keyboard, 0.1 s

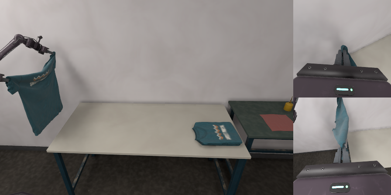R -940 507 1147, 8 58 81, 100 0 -9, 3. L -886 510 1739, 46 62 64, 82 -1 -58, 3. Base. Camera 1123, -1 50 87, 100 3 0

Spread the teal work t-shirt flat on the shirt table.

R> x3 L> a1 x3
